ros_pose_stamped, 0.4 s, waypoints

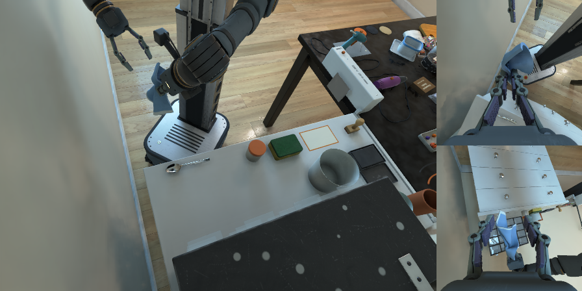R 204 -82 910, 24 76 -60, -85 46 25, 60. L 316 87 982, -18 -55 -82, -94 34 -2, 6. Camera 655 334 1450, -48 -10 -87, -42 90 13
right_pose: {position: {x: 0.2043, y: -0.0818, z: 0.9104}, orientation: {x: -0.410, y: 0.795, z: 0.319, w: 0.313}}
right_gripper: {position: 0.0603}
left_pose: {position: {x: 0.3161, y: 0.0867, z: 0.9822}, orientation: {x: 0.547, y: -0.782, z: 0.180, w: 0.241}}
left_gripper: {position: 0.0061}

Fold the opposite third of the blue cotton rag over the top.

right_pose: {position: {x: 0.2178, y: -0.0786, z: 0.9526}, orientation: {x: -0.447, y: 0.730, z: 0.331, w: 0.397}}
left_pose: {position: {x: 0.2964, y: 0.0686, z: 0.9671}, orientation: {x: 0.540, y: -0.769, z: 0.200, w: 0.278}}
left_gripper: {position: 0.0071}
